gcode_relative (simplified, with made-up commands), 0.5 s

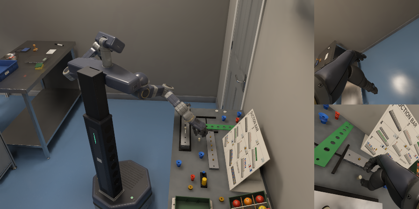R 221 -585 908, 2 -6 -100, 33 -94 6, 28, tips 15 25 124, 24 68 125, 7 68 126, -10 40 66, -22 39 59. L 425 449 1072, 0 0 -100, -82 -57 0, 96, tips 15 12 123, 21 -106 124, 4 -106 125, -13 -107 122, -28 -104 102. Base. Camera -975 -1102 2023, 67 48 -56, 57 -82 -2

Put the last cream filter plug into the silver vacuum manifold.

T1 G91 G1 X0.1 Y-0.3 Z-11.4 A0.0 B-0.4 C0.1 S28.0
T2 G91 G1 X0.1 Y0.4 Z-0.2
